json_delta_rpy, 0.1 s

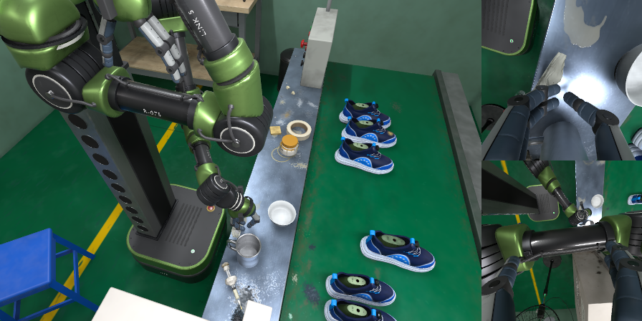R 262 -218 1399, 0 0 -100, 100 0 0, 126, tips 0 -75 146, 12 74 147, -12 74 147. L 448 -167 777, 12 3 -99, 96 24 12, 5, tips 0 11 145, 12 -10 147, -12 -10 146. Camera 573 -612 1680, -19 61 -77, 96 29 -1

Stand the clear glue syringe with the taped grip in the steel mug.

{"left": {"position": {"x": -1.9, "y": -1.8, "z": 1.5}, "rotation": {"roll": 0.0, "pitch": 0.0, "yaw": -2.2}}}
